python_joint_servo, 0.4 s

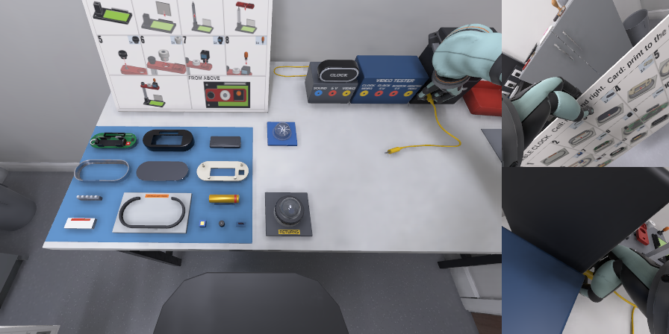R joints 90 71 -95 71 94 -82 153, 628 -477 826, 28 13 -95, -7 -98 -16, 0, tips 13 30 89, 16 45 92, 6 38 53. L joints -62 12 52 105 60 -49 48, -127 631 732, 0 -1 -100, -1 -100 1, 0, tips 12 -38 103, 15 -47 104, 3 -47 104. Torso joints 171. Base. Head 0 49. Camera 177 0 1268, 48 0 -88, 0 -100 0
right.servo_j([1.562, 1.236, -1.661, 1.241, 1.647, -1.423, 2.664])
right.gripper.move(0.000)
right.move_thumb(0.013, 0.030, 0.089)
right.move_index(0.016, 0.045, 0.092)
right.move_middle(0.006, 0.038, 0.053)
left.servo_j([-1.083, 0.201, 0.912, 1.835, 1.048, -0.855, 0.838])
left.gripper.move(0.000)
left.move_thumb(0.012, -0.038, 0.103)
left.move_index(0.015, -0.047, 0.104)
left.move_middle(0.003, -0.047, 0.104)
torso.move(0.171)
base.move(0.000, 0.000, 0.000)
head.move(0.001, 0.852)

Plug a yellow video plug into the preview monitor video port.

right.servo_j([1.564, 1.255, -1.660, 1.267, 1.645, -1.427, 2.672])
right.move_thumb(0.018, 0.044, 0.082)
right.move_index(0.019, 0.032, 0.083)
left.servo_j([-1.085, 0.200, 0.912, 1.835, 1.050, -0.852, 0.835])
left.move_thumb(0.015, -0.061, 0.091)
left.move_index(0.017, -0.030, 0.095)
left.move_middle(0.004, -0.039, 0.100)
